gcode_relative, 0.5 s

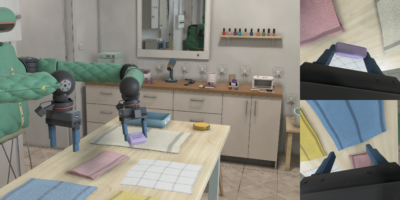R 676 -392 162, 0 0 -100, -99 16 0, 85. L 790 -22 91, 19 -17 -97, 67 75 1, 75. Camera 1323 -1441 582, -31 93 -21, 95 32 0

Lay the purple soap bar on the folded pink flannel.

T2 G91 G1 X-61.0 Y-65.6 Z-12.5 A-9.5 B-10.7 C15.2 S65.6
